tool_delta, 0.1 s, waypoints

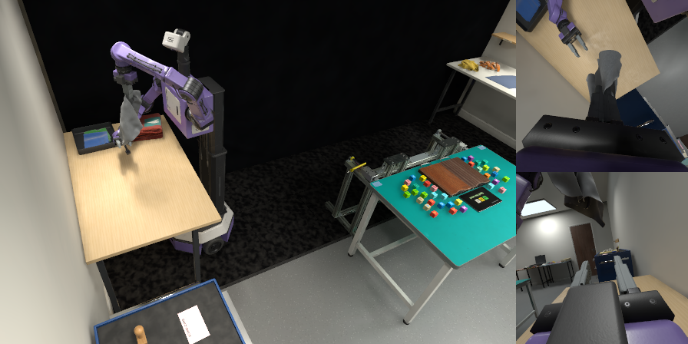R -639 1179 1534, 42 -36 -84, -90 0 -45, 44. L -545 839 1472, 0 100 0, 94 0 -35, 3. Base. Camera 2219, 5 65 76, 100 -8 0

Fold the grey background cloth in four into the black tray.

R503499514499509500500 L516502509501501529502 B500500500
